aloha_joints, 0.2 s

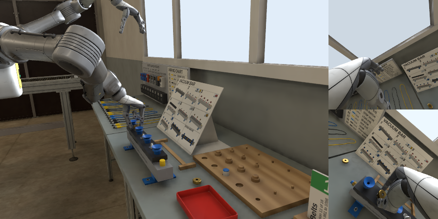R joints 49 79 -85 135 18 -66 98, 519 -309 95, 0 -2 -100, 99 -12 0, 10, tips 16 32 134, 16 71 136, 7 47 69, -11 44 62. L joints 110 37 -67 71 -103 89 -123, 674 -30 506, 0 0 -100, -100 0 0, 104, tips 9 10 133, 25 -112 135, 6 -113 135, -11 -113 131. Torso joints 769. Camera 85 -1242 415, 51 82 -24, 84 -54 -5
[1.920, 0.639, -1.169, 1.237, -1.792, 1.560, -2.140, 1.00, 0.009, 0.010, 0.133, 0.025, -0.112, 0.135, 0.006, -0.113, 0.135, -0.011, -0.113, 0.131, 0.860, 1.378, -1.491, 2.361, 0.306, -1.154, 1.717, 0.10, 0.016, 0.032, 0.134, 0.016, 0.071, 0.136, 0.007, 0.047, 0.069, -0.011, 0.044, 0.062, 0.769]

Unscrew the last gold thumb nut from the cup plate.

[1.919, 0.640, -1.169, 1.236, -1.792, 1.560, -2.142, 1.00, 0.009, 0.010, 0.133, 0.025, -0.112, 0.135, 0.006, -0.113, 0.135, -0.011, -0.113, 0.131, 0.877, 1.471, -1.523, 2.302, 0.336, -0.757, 1.365, 0.00, 0.016, 0.041, 0.131, 0.018, 0.059, 0.133, 0.007, 0.048, 0.068, -0.011, 0.046, 0.060, 0.769]
